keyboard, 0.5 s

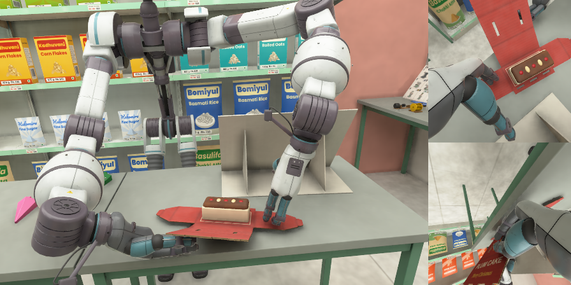R -77 392 457, 100 -3 -4, 5 76 65, 3, tips 21 46 153, 30 70 154, 6 70 154. L 144 390 638, -11 77 62, 27 -58 77, 119, tips 21 14 152, 30 -130 154, 6 -129 154. Base. Camera 463, -2 34 94, 100 6 0

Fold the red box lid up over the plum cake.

R> x1 middle -1 1 0 L> d1 f10 middle 0 -1 0
